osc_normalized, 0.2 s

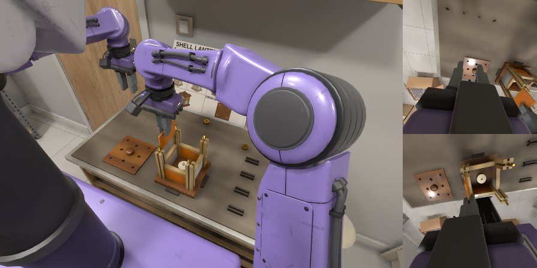R 390 115 214, 0 0 -100, -1 -100 0, 2. L 521 342 216, 0 0 -100, 0 -100 0, 32. Base. Camera 39 -136 626, 65 26 -71, 40 -92 3

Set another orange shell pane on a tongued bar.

[0.006, 0.000, -0.014, 0.000, 0.000, 0.000, 1.00, 0.000, 0.000, 0.000, 0.000, 0.000, 0.000, 0.32, 0.000, 0.000, 0.000]
